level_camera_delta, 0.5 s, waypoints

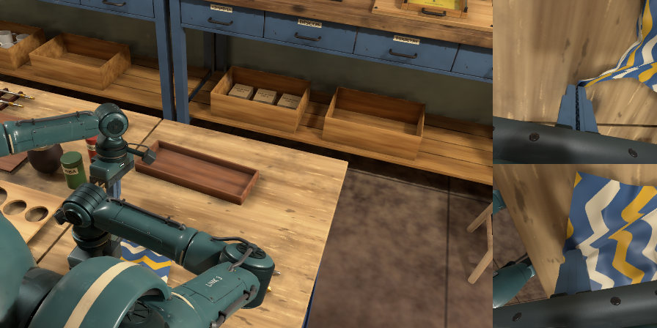R -256 803 604, 0 100 0, 32 0 95, 0. L -279 794 815, -6 98 -19, -31 -20 -93, 2. Base. Camera 816, 2 63 77, 100 -4 0

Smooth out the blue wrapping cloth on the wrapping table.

R504502505500500500500 L500500500500500500498 B500500500
